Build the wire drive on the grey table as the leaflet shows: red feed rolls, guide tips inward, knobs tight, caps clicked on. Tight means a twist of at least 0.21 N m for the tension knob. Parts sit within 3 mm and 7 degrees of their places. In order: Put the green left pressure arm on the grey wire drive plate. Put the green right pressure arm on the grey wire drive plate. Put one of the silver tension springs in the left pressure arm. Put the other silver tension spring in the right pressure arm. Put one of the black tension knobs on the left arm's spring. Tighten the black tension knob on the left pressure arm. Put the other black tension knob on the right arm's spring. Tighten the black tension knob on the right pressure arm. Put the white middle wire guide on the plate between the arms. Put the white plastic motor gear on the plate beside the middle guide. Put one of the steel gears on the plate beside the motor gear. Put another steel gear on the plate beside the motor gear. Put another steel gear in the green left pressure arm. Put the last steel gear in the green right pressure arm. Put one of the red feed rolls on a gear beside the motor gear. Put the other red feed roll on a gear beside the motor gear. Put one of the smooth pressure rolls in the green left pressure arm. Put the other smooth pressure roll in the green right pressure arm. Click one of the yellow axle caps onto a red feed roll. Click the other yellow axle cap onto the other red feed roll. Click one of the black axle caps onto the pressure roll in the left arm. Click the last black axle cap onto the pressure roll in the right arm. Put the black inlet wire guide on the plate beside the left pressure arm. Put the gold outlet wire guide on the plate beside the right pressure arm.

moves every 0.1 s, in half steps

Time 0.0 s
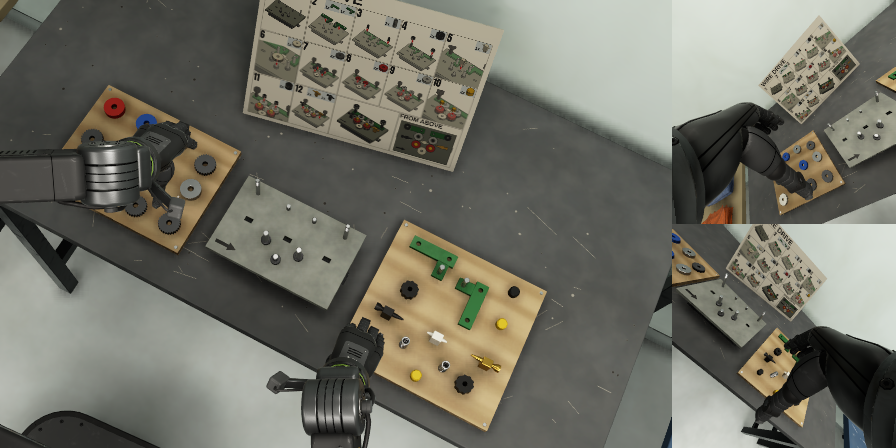C568 R525789310500600500539500592080t513490603i518589604m503590605r489590602l476588586e519776220 L464761369500600500461500408081t513510603i518411604m503410605r489410602l476412586e379716334

R497498499 L497498499
R497494499 L497494499
R497482499e500484500 L497484499e503486501
R496466499e500468500 L496468499e503468501
R496448499e500450500 L496448499e502452499
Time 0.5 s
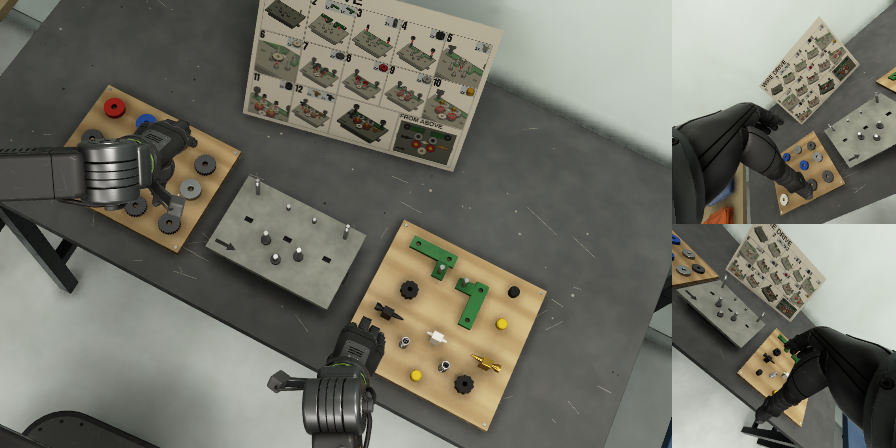C568 R526787310500600500539500592080t513490603i518589604m503590605r489590602l476588586e519774220 L464759369500600500461500408081t513510603i518411604m503410605r489410602l476412586e379714334

R496434499e501444504 L495434497e502446499
R497430499e502440506 L495430497e504444499
R497434499e501442504 L497436499e504444499
R497440499e500442500 L497440499e504446501
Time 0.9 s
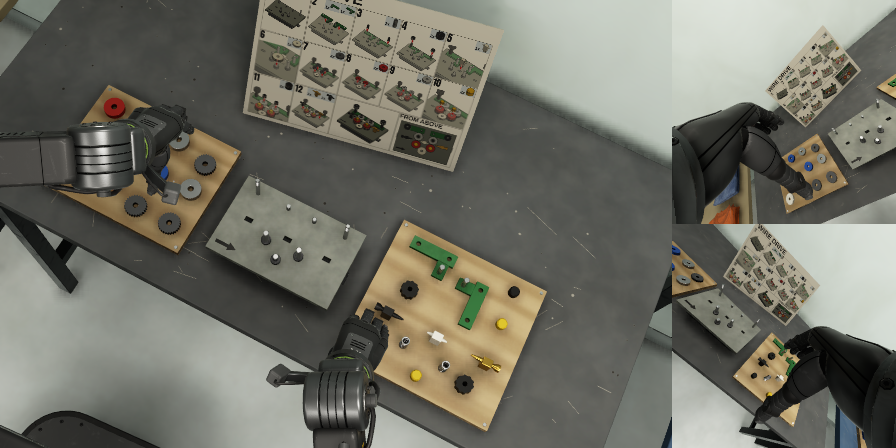C568 R525776310500600500538500592080t513490603i518589604m503590605r489590602l476588586e519765221 L464748369500600500461500408081t513510603i518411604m503410605r489410602l476412586e379704334

R497444499e500444500 L497444499e503446501
R497444499e500444500 L496442499e503446501
R497444499e500444500 L496444499e503446501
R495444497e499444498 L496446499e503446501
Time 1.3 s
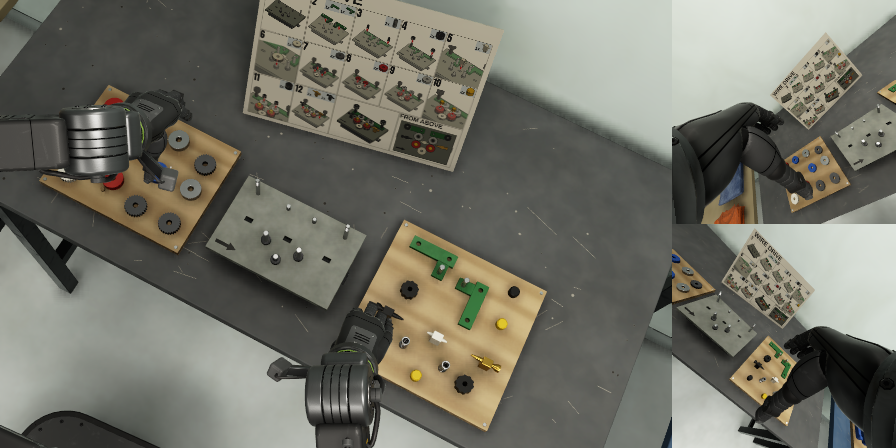C568 R526767310500600500539500592080t513490603i518589604m503590605r489590602l476588586e519755221 L464739369500600500461500408081t513510603i518411604m503410605r489410602l476412586e379695334

R495452497e499446496 L497452497e503446501
R496466499e499458496 L497466497e503458501
R497482499
hold
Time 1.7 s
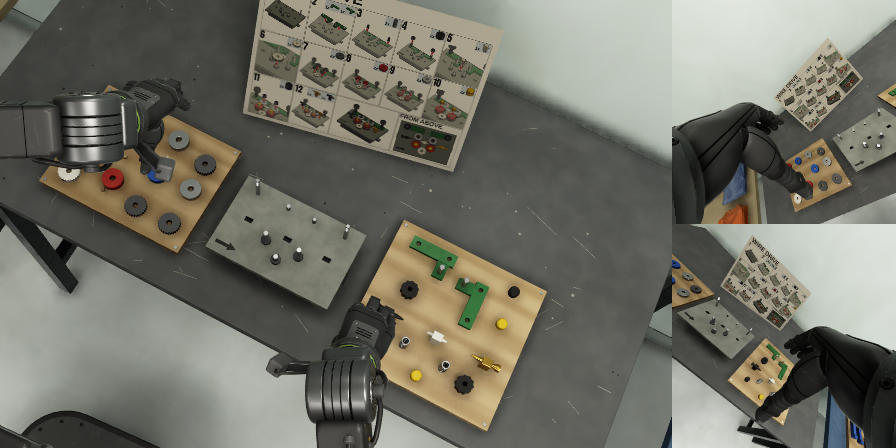C568 R525761310500600500539500592080t513490603i518589604m503590605r489590602l476588586e519748220 L464733368500600500461500408081t513510603i518411604m503410605r489410602l476412586e379687335

hold
hold
L496498499 B502498499
B508491497
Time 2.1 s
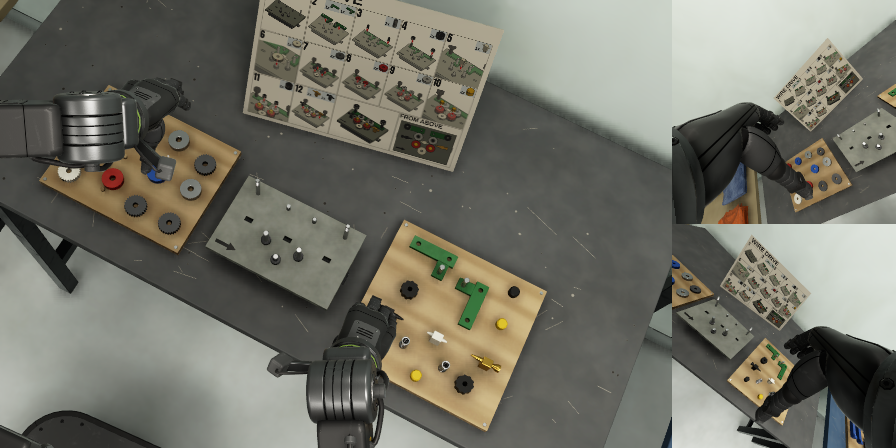C568 R526761310500600500539500592080t513490603i518589604m503590605r489590602l476588586e519748220 L465732369500600500461500408081t513510603i518411604m503410605r489410602l476412586e379687335

B517480494
B527470491
B535461489
B539456487
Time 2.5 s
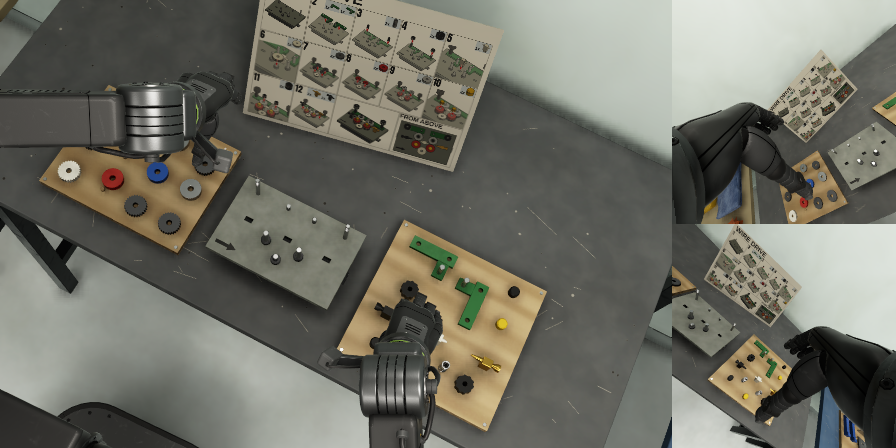C568 R540760311500600500541500591080t513490603i518589604m503590605r489590602l476588586e532748222 L480732371500600500459500409081t513510603i518411604m503410605r489410602l476412586e396688340

B541453486
B540455486
B536459488
B530466490
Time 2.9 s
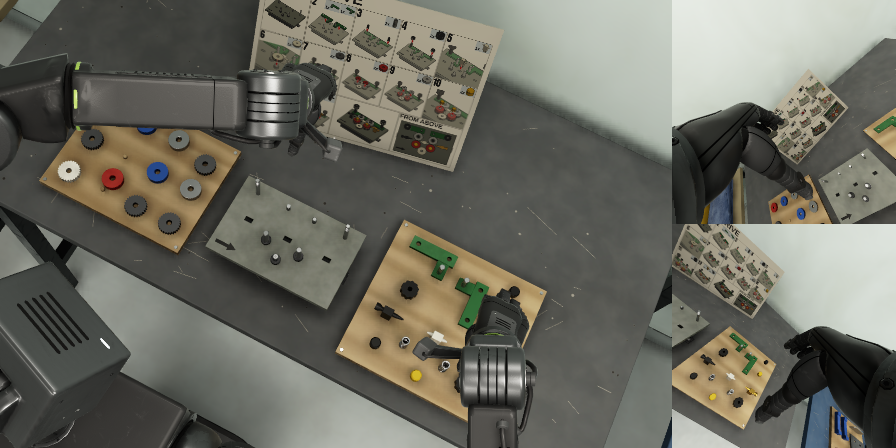C568 R570761314499600500545500589080t513490603i518589604m503590605r489590602l476588586e554748224 L513733377499600500455500410081t513510603i518411604m503410605r489410602l476412586e422687347

B522475492
B513486495
hold
hold
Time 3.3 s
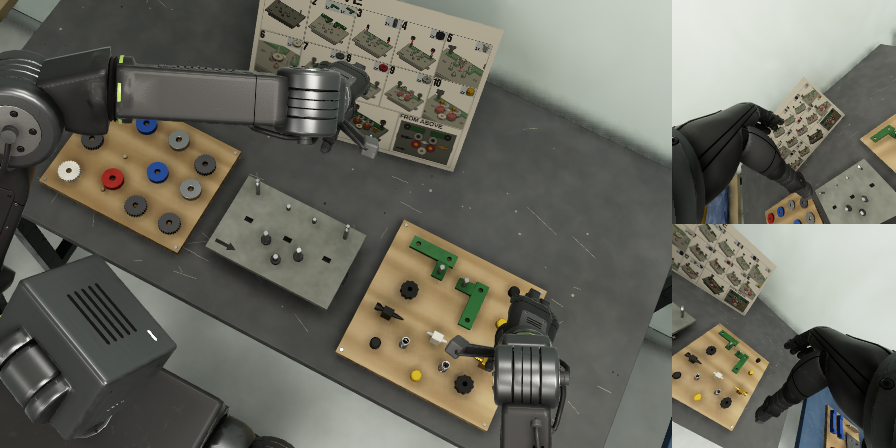C568 R577761314500600500546500589080t513490603i518589604m503590605r489590602l476588586e563748225 L520733378499600500454500411081t513510603i518411604m503410605r489410602l476412586e432687350

hold
hold
hold
hold
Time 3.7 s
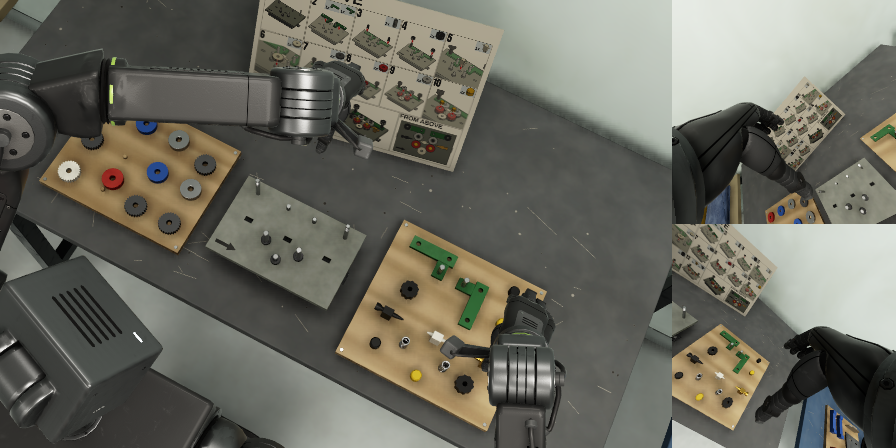C568 R577761314500600500546500589080t513490603i518589604m503590605r489590602l476588586e562748225 L520733377500600500454500411081t513510603i518411604m503410605r489410602l476412586e432687350

hold
hold
hold
L495500497
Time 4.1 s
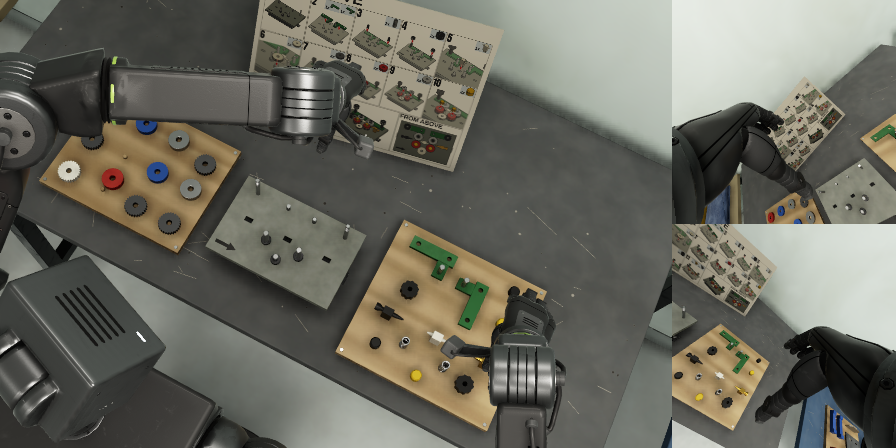C568 R576761314500600500546500589080t513490603i518589604m503590605r489590602l476588586e562748225 L520732377500600500454500411081t513510603i518411604m503410605r489410602l476412586e432687350

L503506491492498496500
L510516480480498490500
L516526464463494482500e500514519
L520532445446490475500e496518528
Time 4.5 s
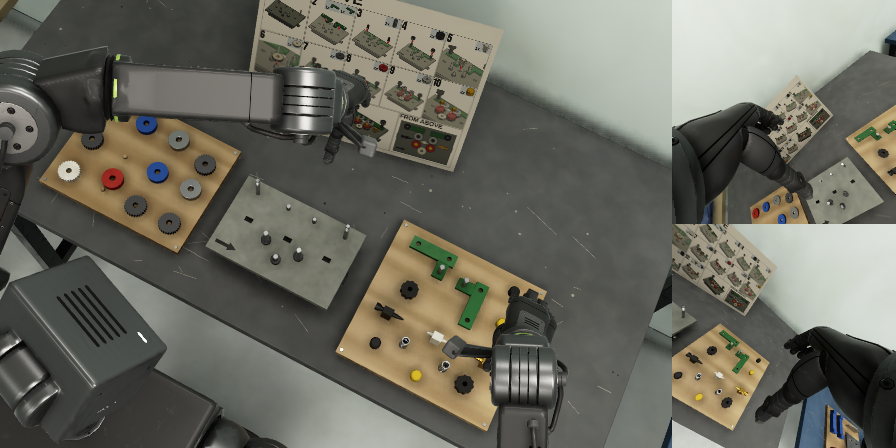C568 R577761314500600500546500589080t513490603i518589604m503590605r489590602l476588586e562748225 L522736373506599488456491411081t513510603i518411604m503410605r489410602l476412586e432689352

L527532426427484468500e494524535
L534526409408476462500e492534549
L541512399389466460500e488544556
L543490396370456459500e484552564
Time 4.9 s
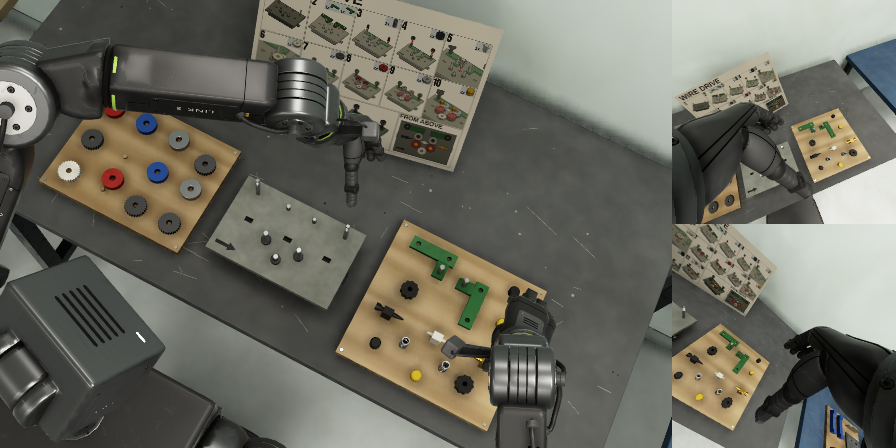C568 R576761314500600500546500589080t513490603i518589604m503590605r489590602l476588586e562748225 L529739357530577443463455419081t513510603i518411604m503410605r489410602l476412586e431693358

L541464403350446463500e479560567
L537434425333436471500e474568571
L531412459316428483500e471580574
L524400503301424496500e465588574
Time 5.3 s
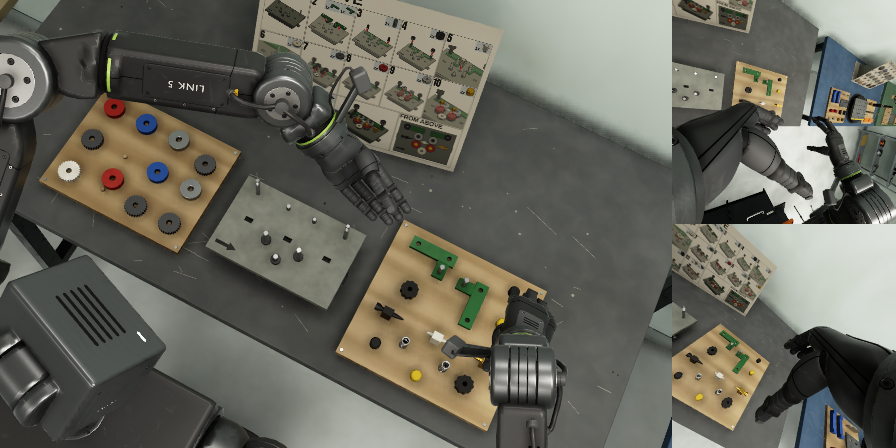C568 R577761314500600500546500589080t513490603i518589604m503590605r489590602l476588586e562748225 L537729345560511421471411465081t513510603i518411604m503410605r489410602l476412586e427703369

L515406554289422508500e462598573
L505426601278424522500e457604568
L492464639270430535500e450610562
L478510662263438546500e448614554
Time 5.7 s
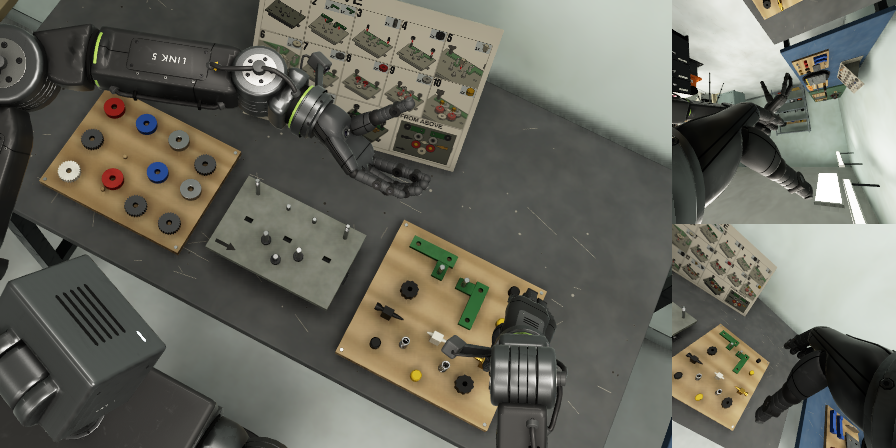C568 R577761314500600500546500589080t513490603i518589604m503590605r489590602l476588586e562748225 L540714363589454497471440574081t513510603i518411604m503410605r489410602l476412586e420718380

L462560665258446551500e441618546
R497498499 L447604651256456556500
L430644625257462560500
L395684607266462561500e407618519
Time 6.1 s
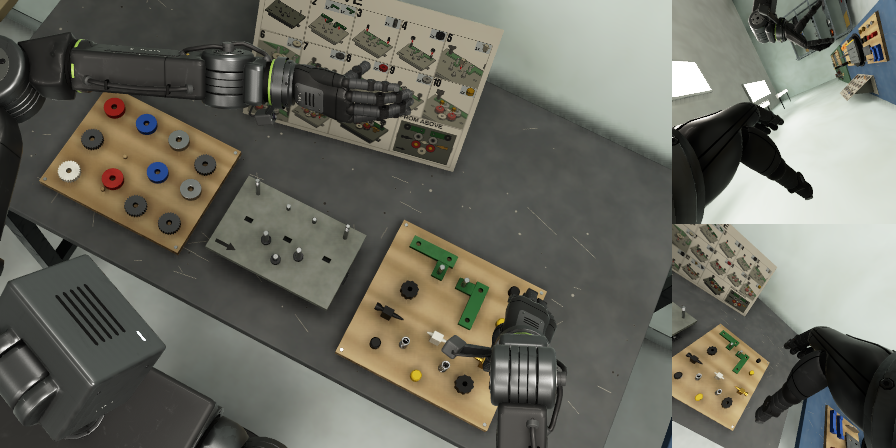C568 R577761314500600500546500589080t513490603i518589604m503590605r489590602l476588586e562748225 L532733389587524544450547572081t513510603i518411604m503410605r489410602l476412586e410736387

L343718606302454565500e367606504
L294732611364448566500e336588487
L260724603418450566500e322562466
L249706581452456566500
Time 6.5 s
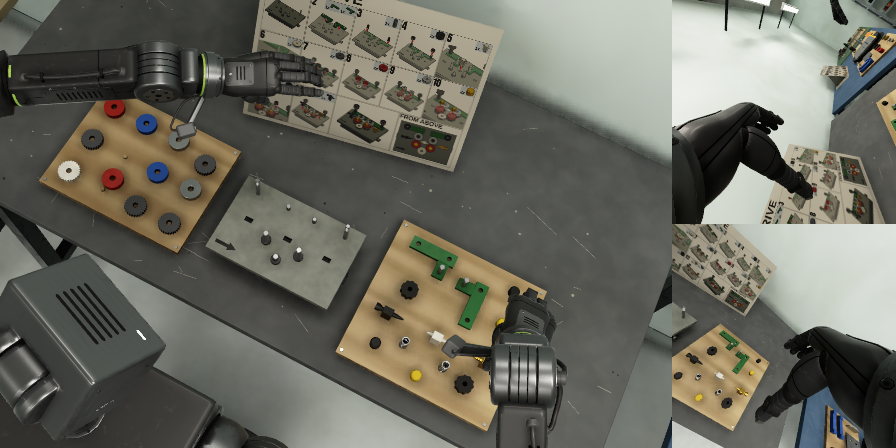C568 R577761314500600500546500589080t513490603i518589604m503590605r489590602l476588586e562748225 L504767405561576524421560511081t513510603i518411604m503410605r489410602l476412586e385752386

L252682551464462564500
L264660524469468560500
L280636500471472555500
L300612485473478548500
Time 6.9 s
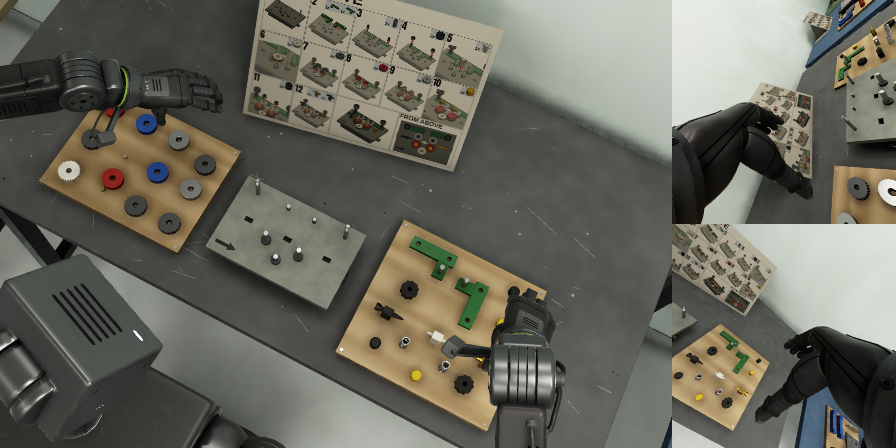C568 R576761314500600500546500589080t513490603i518589604m503590605r489590602l476588586e562748225 L464796411528595515406531484081t513510603i518411604m503410605r489410602l476412586e360755375

L324588474476480543500
L352568469478484536500
L382550470482488529500
L412534475486492521500
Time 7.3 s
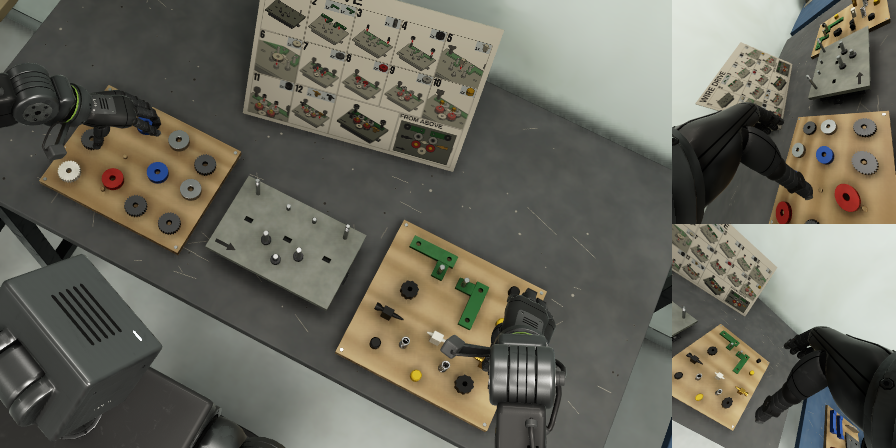C568 R576761314500600500546500589080t513490603i518589604m503590605r489590602l476588586e562748225 L435810405505600502405506471081t513510603i518411604m503410605r489410602l476412586e347753365

L445520484492496515500
L470510493
hold
hold
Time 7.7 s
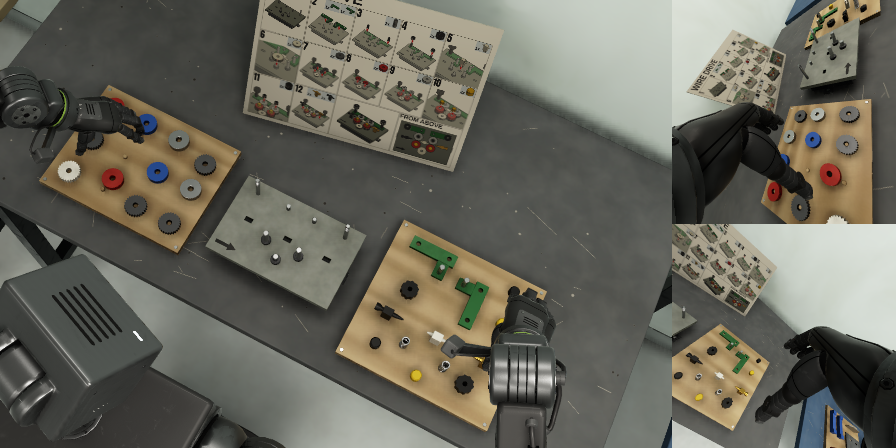C568 R576761314500600500546500589080t513490603i518589604m503590605r489590602l476588586e562748225 L430812404500600500405500469081t513510603i518411604m503410605r489410602l476412586e344752362

hold
L499498498
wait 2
R497502499
R496504501501498502500
R497510503499494503500
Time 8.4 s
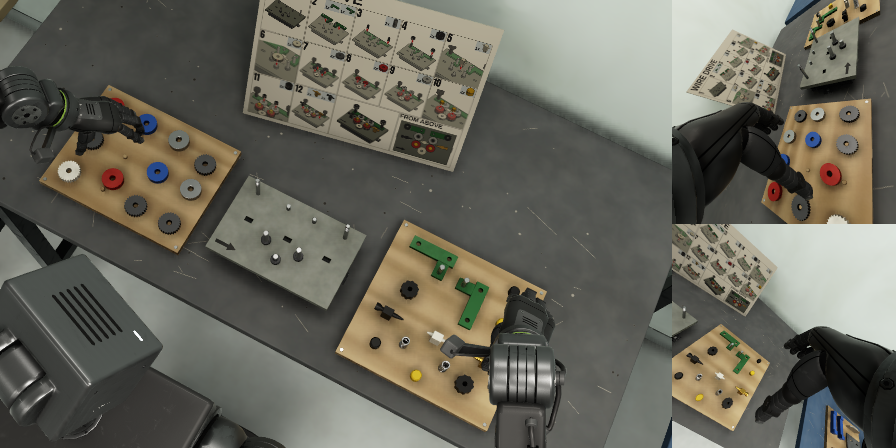C568 R576761315499600500545500589080t513490603i518589604m503590605r489590602l476588586e562748225 L430812404500600500405500470081t513510603i518411604m503410605r489410602l476412586e344752362

R496514508499490503500e502506506
R495520510499488504500e503510510
R492524515501486504500e503512510
R491528518500484506500e506514511 Le502502499
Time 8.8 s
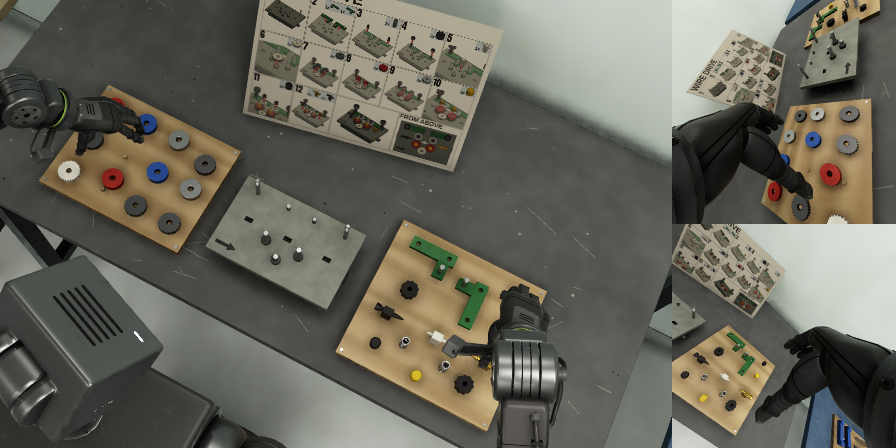C568 R575765317497600500539501592080t513490603i518589604m503590605r489590602l476588586e563749226 L430812404500600500405500469081t513510603i518411604m503410605r489410602l476412586e344752362

R490532520500480506500e504514513
R488536523500478506500e506512513
R485542526502476506500e505512515
R483544526502474506500e505514517
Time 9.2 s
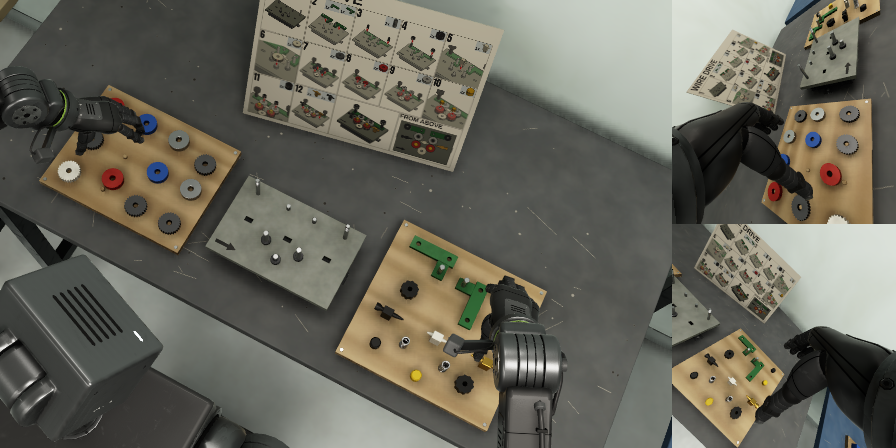C568 R573771321494600499527503596080t513490603i518589604m503590605r489590602l476588586e564751228 L430812404500600500405500470081t513510603i518411604m503410605r489410602l476412586e344752362

R484546528502474506500e507514517
R482548529502472506500e508510518
R482550529501472504500e509508522
R482550529503472503500e509508520
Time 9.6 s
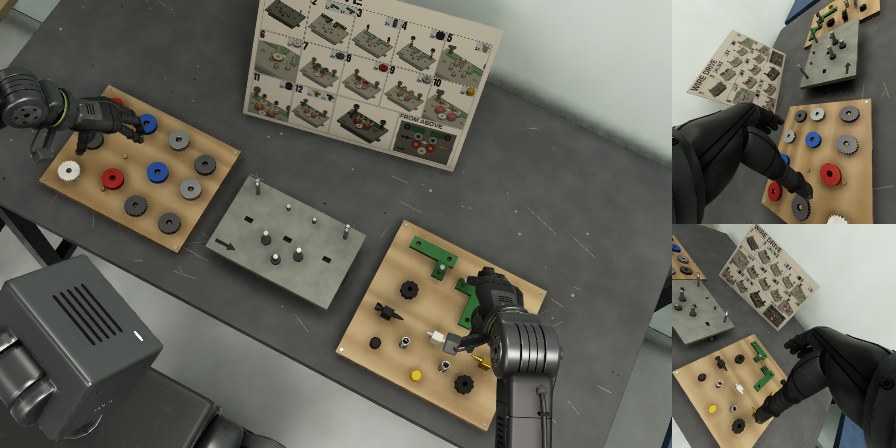C568 R571779326491600498511503599080t513490603i518589604m503590605r489590602l476588586e565753231 L430812404500600500405500470081t513510603i518411604m503410605r489410602l476412586e344752362

R481550527503472503500e508506518
R483552524503472501500e508504518
R486552521503474501500
R487552519504476499500e507502521
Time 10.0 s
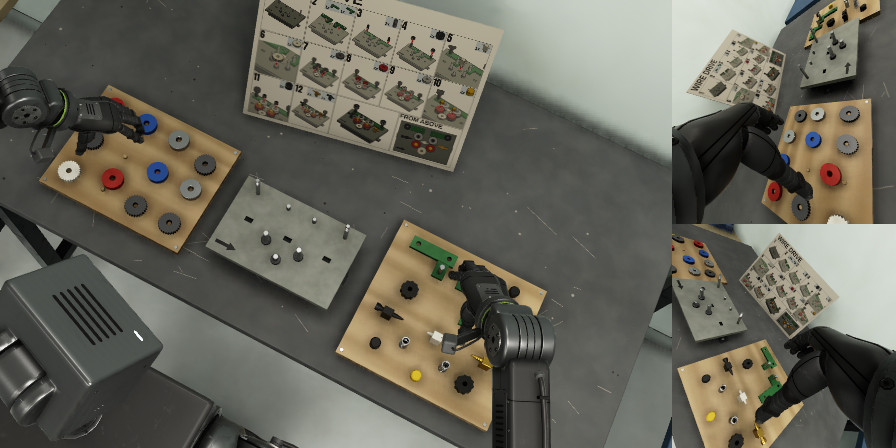C568 R568788331490600498495502600080t513490603i518589604m503590605r489590602l476588586e567753235 L430812404500600500405500470081t513510603i518411604m503410605r489410602l476412586e344752362

R490552516504478499500e506502519
R493552513503478497500e507496515
R498550507503480497500e506494513
R501548504503482495500e506494511
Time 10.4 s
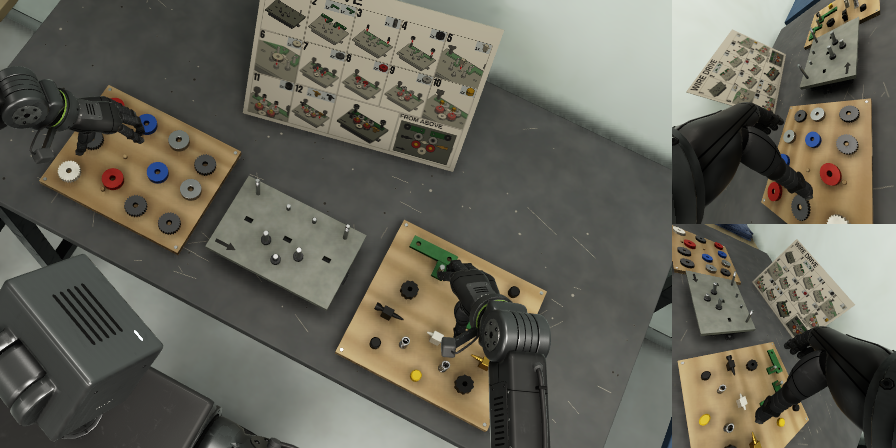C568 R568796333492600498483500598080t513490603i518589604m503590605r489590602l476588586e568753237 L430812404500600500405500470081t513510603i518411604m503410605r489410602l476412586e344752362

R502546499503484495500e505494509
R505544496503486495500e504494507
R506542494503488495500e504494505
R510538493503490495500e504496505
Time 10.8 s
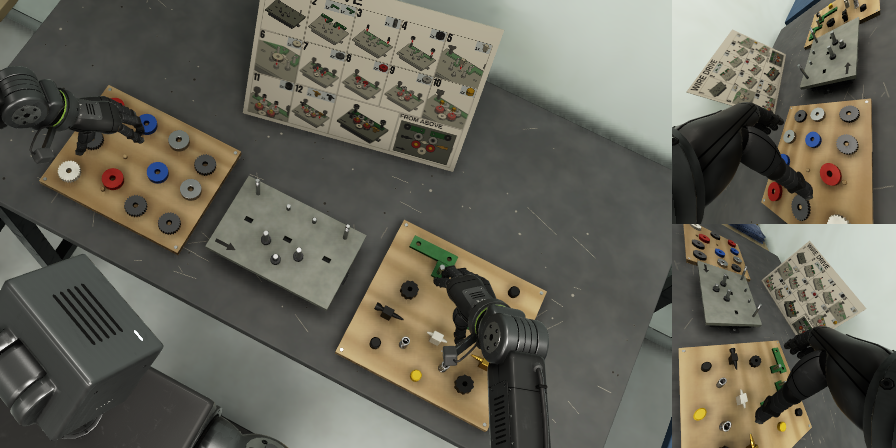C568 R569804333495600499475499597080t513490603i518589604m503590605r489590602l476588586e568752238 L430812404500600500405500470081t513510603i518411604m503410605r489410602l476412586e344752362

R510536491501492496500e503496503
R510532491500494494500e503496503
R510528491501494496500e503496501
R510522491501496496500e503496501
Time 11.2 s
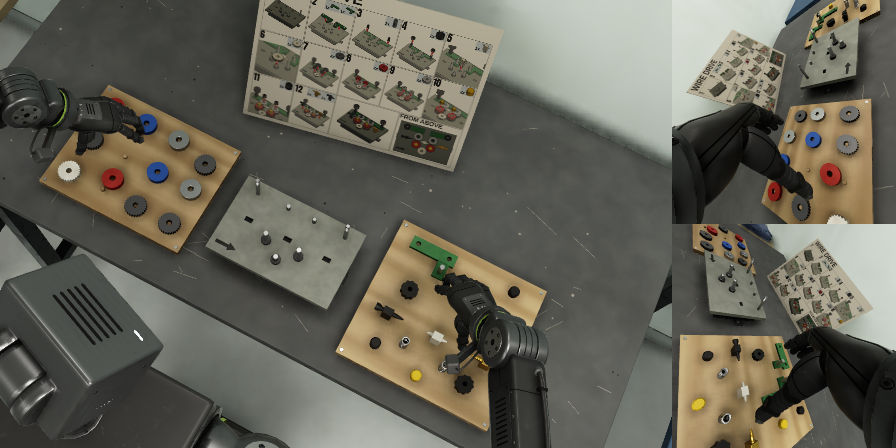C568 R571809332498600500471500596080t513490603i518589604m503590605r489590602l476588586e568751239 L430812404500600500405500470081t513510603i518411604m503410605r489410602l476412586e344752362

R508518491501496496500e503498501
R506514492e500498500
R504512492e500500500
Re500500500
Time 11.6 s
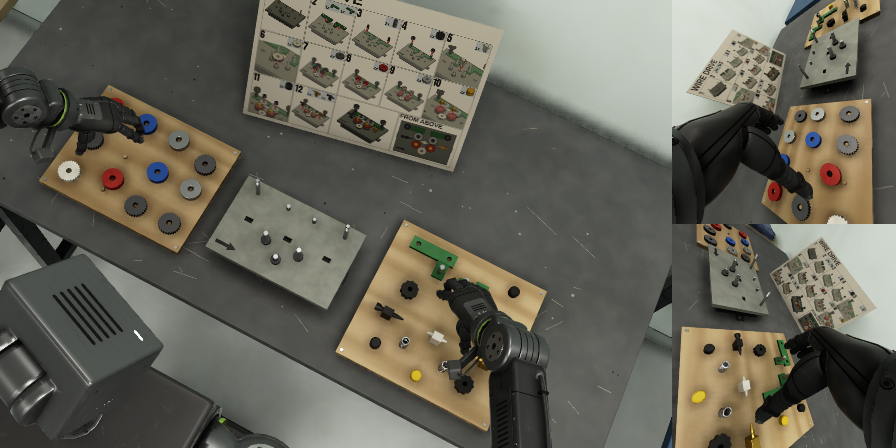C568 R572812331500600500470500595080t513490603i518589604m503590605r489590602l476588586e568750239 L430812404500600500405500470081t513510603i518411604m503410605r489410602l476412586e344752362

hold
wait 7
Ri499500500m500493500r500498500
Ri497500500m500474495r500479500l501492504
Ri496500500m501456478r501454487l503466504
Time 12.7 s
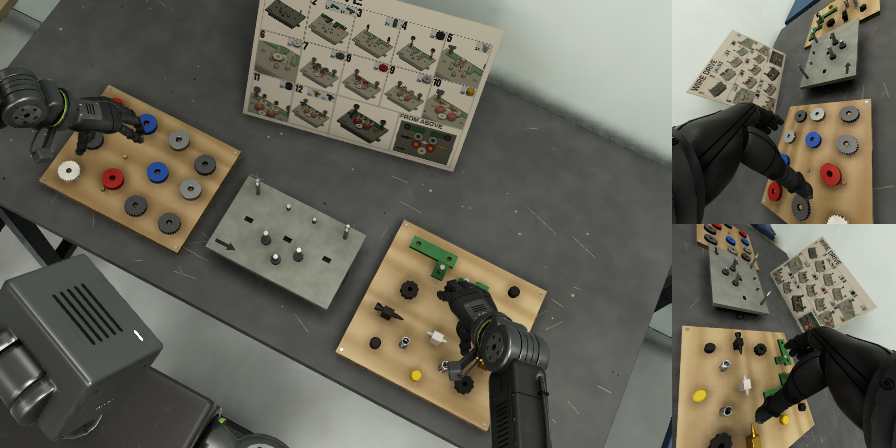C568 R572812331500600500470500595080t513490603i516589604m503578605r489583603l477586587e568750238 L430812404500600500405500470081t513510603i518411604m503410605r489410602l476412586e344752362

Ri496500500m502458461r502451465l506448486
Rm501476465r502470455l505458463
Rr501492471l502481464
Rr500499488l500499480
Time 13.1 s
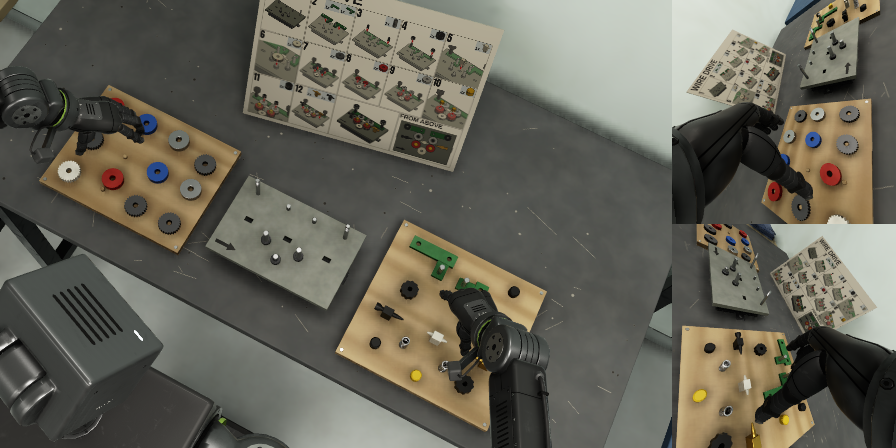C568 R572812331500600500470500595060t513489603i513589604m505537564r492534559l482532558e568750238 L430812404500600500405500470081t513510603i518411604m503410605r489410602l476412586e344752362

Rm500500498r500499496l500501493
R499498503500502500500t500503501i500492501
R499498517502512499500t500508501i500487495
R499498542502524499500t500510497i500485489l500500499
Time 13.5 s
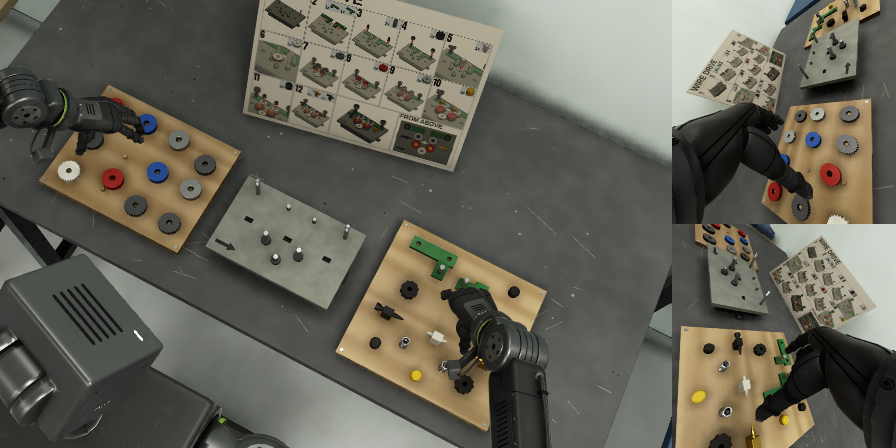C568 R572812331500600500470500596056t513491604i513583605m505537563r491533556l482533551e569751239 L430812404500600500405500470081t513510603i518411604m503410605r489410602l476412586e344752362

R500498573499534498500t500512491i501489487
R501502602499538498500t500511487i501490492e519522586
R501510621499540498500t500511489i500497497
R499522630502540499500t500511494i500496499
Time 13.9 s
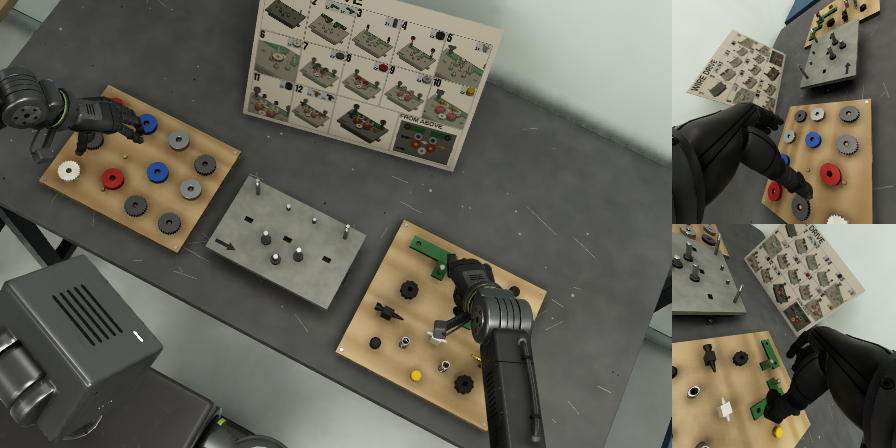C568 R572813346500600499491501600030t513509593i513566591m505537563r492533555l482533550e571754251 L430812404500600500405500469081t513510603i518411604m503410605r489410602l476412586e344752362

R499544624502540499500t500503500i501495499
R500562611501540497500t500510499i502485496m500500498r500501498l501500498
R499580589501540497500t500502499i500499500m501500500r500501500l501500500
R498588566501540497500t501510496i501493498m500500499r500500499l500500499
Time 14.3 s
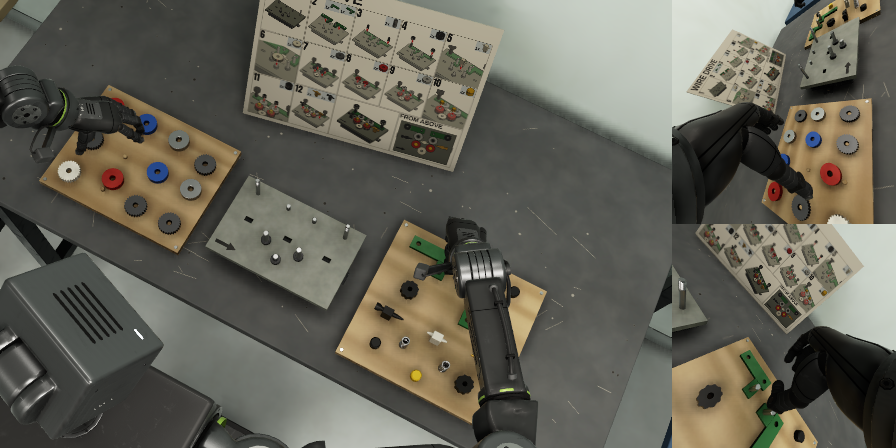C568 R573822365499600499513501599016t513518591i515556589m505537561r492534554l482533549e571761269 L430812404500600500405500469081t513510603i518411604m503410605r489410602l476412586e344752362

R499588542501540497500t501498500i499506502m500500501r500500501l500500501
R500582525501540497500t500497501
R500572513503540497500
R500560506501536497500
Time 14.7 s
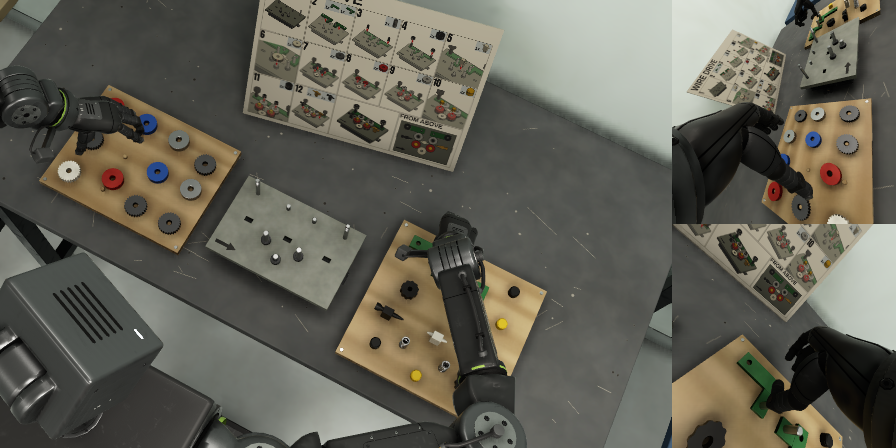C568 R573836371499600499535501594019t514517591i514562591m505537562r492534555l482533550e568769277 L430812404500600500405500470081t513510603i518411604m503410605r489410602l476412586e344752362

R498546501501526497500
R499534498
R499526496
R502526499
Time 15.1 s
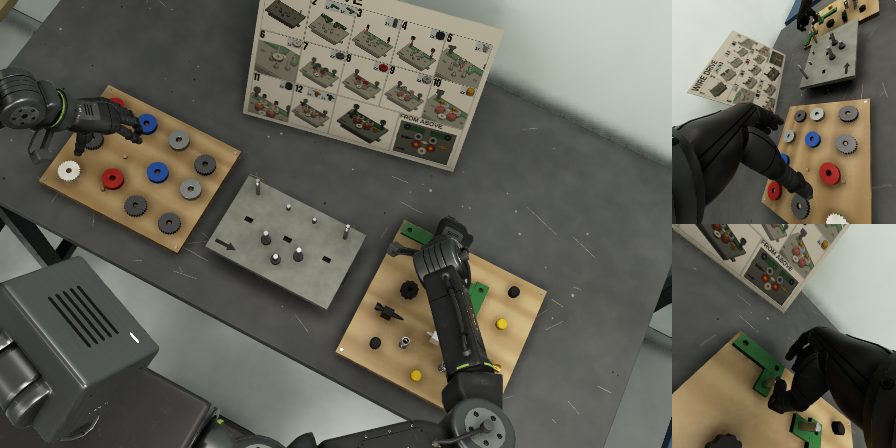C568 R572840371500600500546500589018t512519588i514562591m505537562r492534555l482533550e566772279 L429812403500600500405500470081t513510603i518411604m503410605r489410602l476412586e344752362

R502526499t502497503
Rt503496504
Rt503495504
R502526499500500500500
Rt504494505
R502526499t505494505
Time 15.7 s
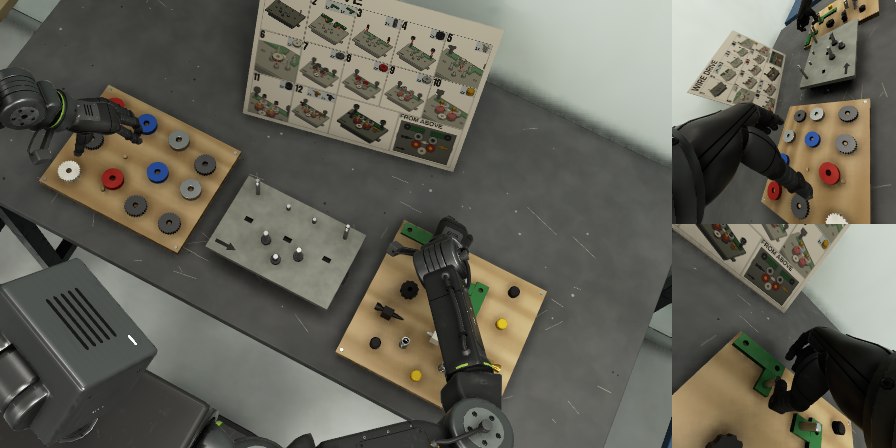C568 R572840372500600500546500589018t512518588i514562591m505537562r492534555l482533550e566772280 L429812403500600500405500470081t513510603i518411604m503410605r489410602l476412586e345752362

R499522504t505493505
R495514512t505493506
R491514524t506493506e493504523
R484518535
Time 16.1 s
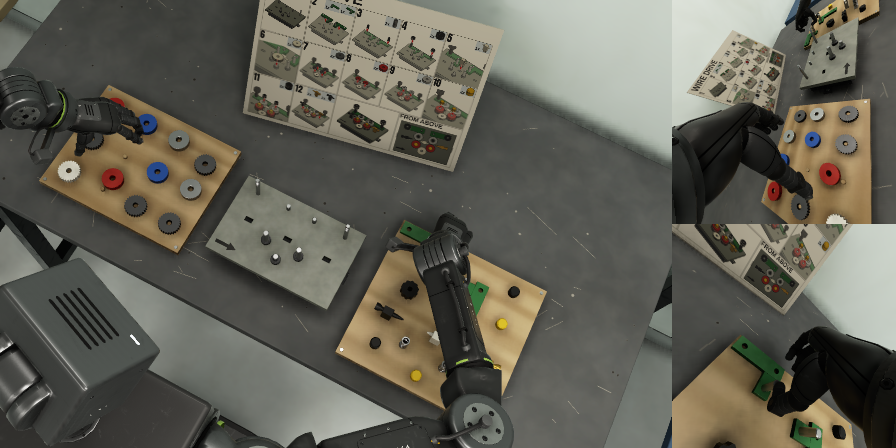C568 R572839374500600500546500589021t512515590i514562591m505537562r492534555l482533550e566772281 L429812403500600500405500470081t513510603i518411604m503410605r489410602l476412586e345752362

R482526535
R485538526t507495505
R490544516
R498528507t500502499
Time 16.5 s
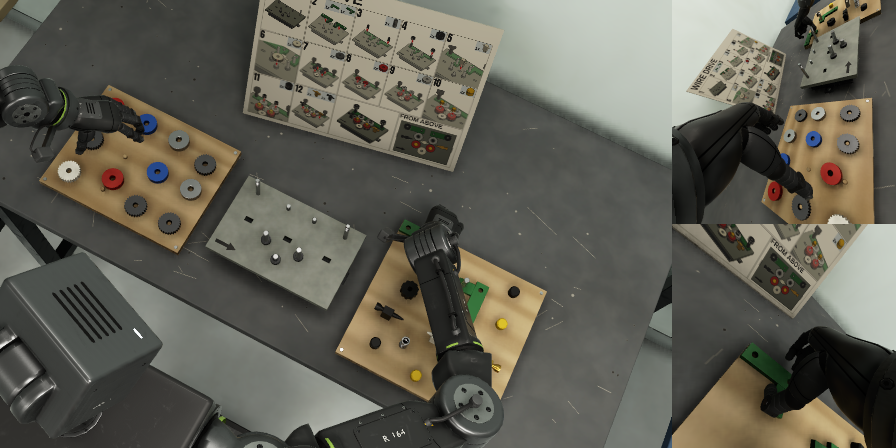C568 R570845379500600499546501589026t518510595i514562591m505537562r492534555l482533550e563775287 L430812404500600500405500469081t513510603i518411604m503410605r489410602l476412586e344752362

R499514498t496505496
R496506495
R499504496
Rt499501499
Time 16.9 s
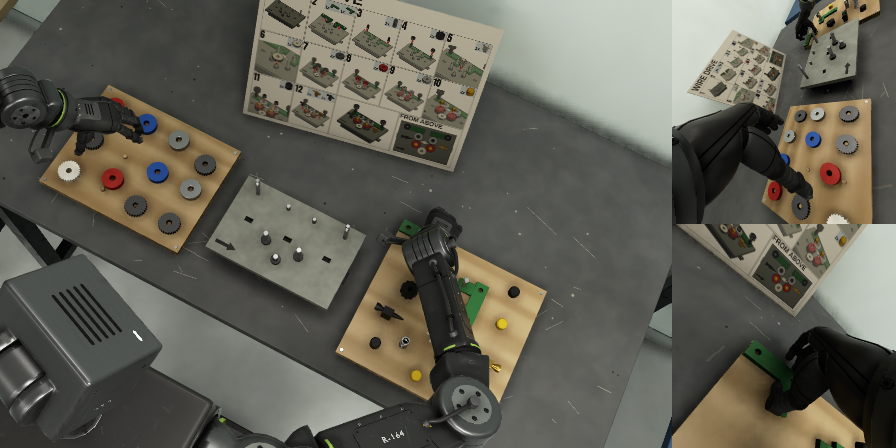C568 R569846378500600500546500589022t514515591i514562591m505537562r492534555l482533550e563776287 L429812403500600500405500469081t513510603i518411604m503410605r489410602l476412586e344752361

hold
hold
hold
hold
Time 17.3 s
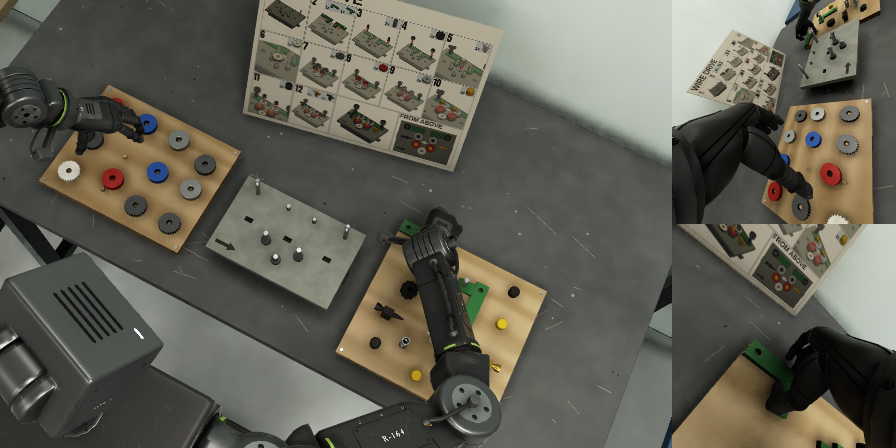C568 R570847378500600500546500589021t514516590i514562591m505537562r492534555l482533550e563776287 L430812404500600500405500470081t513510603i518411604m503410605r489410602l476412586e344752362

hold
R497498499
R498496501
R496490501
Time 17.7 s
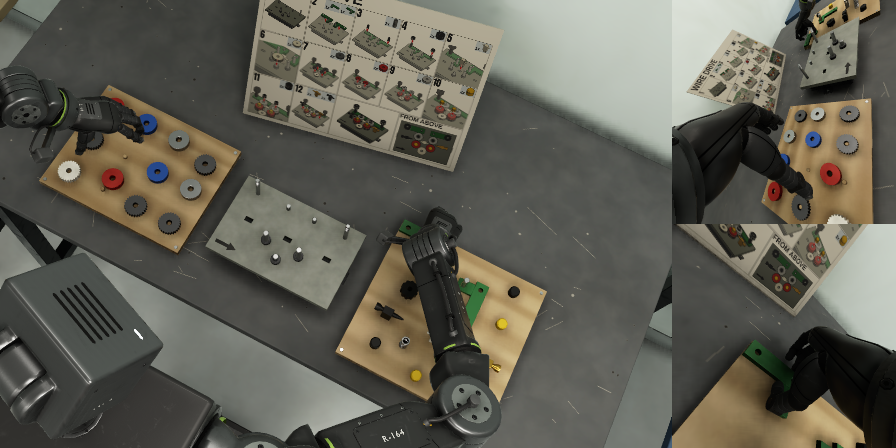C568 R569846379500600500546500589021t514516590i514562591m505537562r492534555l482533550e563776287 L430812404500600500405500470081t513510603i518411604m503410605r489410602l476412586e344752362

R496492501
R496498499
R497506499
R499512498
